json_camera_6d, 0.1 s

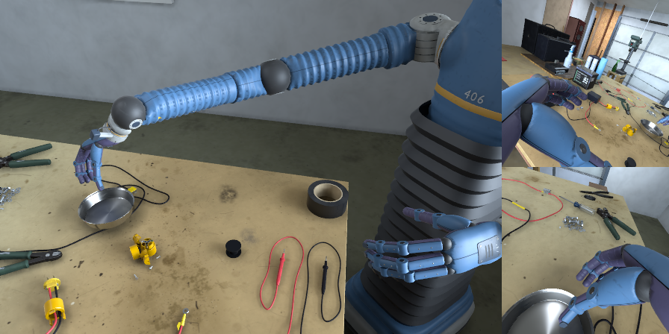R -441 41 1041, -16 96 21, -85 -24 46, 53, tips 15 8 144, 23 75 142, 6 75 142, -10 76 137. L 234 103 617, -70 -4 72, 68 -34 65, 116, tips 15 27 139, 23 -111 142, 6 -111 142, -11 -111 137. Camera 749, 0 -80 -60
{"right": {"position": [-0.441, 0.041, 1.041], "rotation": [-0.495, 0.107, -0.862, -0.854, -0.242, 0.460], "gripper": 0.053, "thumb": [0.015, 0.008, 0.144], "index": [0.023, 0.075, 0.142], "middle": [0.006, 0.075, 0.142], "ring": [-0.010, 0.076, 0.137]}, "left": {"position": [0.234, 0.103, 0.617], "rotation": [-0.220, -0.939, -0.264, 0.683, -0.341, 0.646], "gripper": 0.116, "thumb": [0.015, 0.027, 0.139], "index": [0.023, -0.111, 0.142], "middle": [0.006, -0.111, 0.142], "ring": [-0.011, -0.111, 0.137]}}

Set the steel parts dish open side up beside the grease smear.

{"right": {"position": [-0.442, 0.043, 1.040], "rotation": [-0.495, 0.106, -0.862, -0.854, -0.243, 0.460], "gripper": 0.053, "thumb": [0.015, 0.007, 0.144], "index": [0.023, 0.075, 0.142], "middle": [0.006, 0.075, 0.142], "ring": [-0.010, 0.076, 0.137]}, "left": {"position": [0.234, 0.103, 0.617], "rotation": [-0.219, -0.940, -0.263, 0.684, -0.340, 0.646], "gripper": 0.116, "thumb": [0.015, 0.027, 0.139], "index": [0.023, -0.111, 0.142], "middle": [0.006, -0.111, 0.142], "ring": [-0.011, -0.111, 0.137]}}
